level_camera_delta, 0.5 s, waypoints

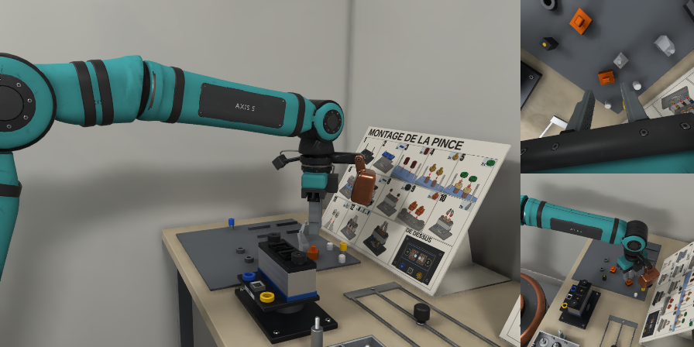R 116 286 865, 0 100 0, 25 0 97, 39. Camera 364, 0 19 98, 100 1 0

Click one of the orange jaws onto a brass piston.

R500552499500501500500
